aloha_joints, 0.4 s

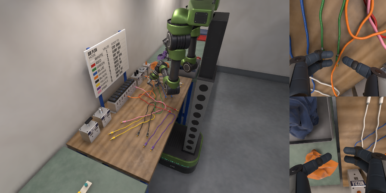R joints 28 -12 132 -38 -101 -134, 300 -422 173, -10 1 -99, 0 100 1, 26, tips 0 -22 130, 12 21 131, -12 21 131. L joints -58 -1 100 -41 -97 -95, 342 -57 43, 1 1 -100, 84 54 1, 20, tips 0 19 130, 12 -18 130, -12 -18 130. Torso joints 707. Base. Camera -145 1180 969, 34 -71 -62, -91 -41 -3
[-1.009, -0.021, 1.739, -0.715, -1.685, -1.659, 0.16, 0.000, 0.019, 0.130, 0.012, -0.018, 0.130, -0.012, -0.018, 0.130, 0.497, -0.206, 2.312, -0.655, -1.757, -2.346, 0.21, 0.000, -0.022, 0.130, 0.012, 0.021, 0.131, -0.012, 0.021, 0.131, 0.707, 0.000, 0.000, 0.000]

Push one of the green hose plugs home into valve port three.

[-0.956, -0.078, 1.717, -0.633, -1.628, -1.606, 0.09, 0.000, 0.012, 0.128, 0.012, -0.013, 0.129, -0.012, -0.013, 0.129, 0.497, -0.206, 2.311, -0.655, -1.757, -2.347, 0.21, 0.000, -0.022, 0.130, 0.012, 0.022, 0.131, -0.012, 0.022, 0.131, 0.707, 0.000, 0.000, 0.000]
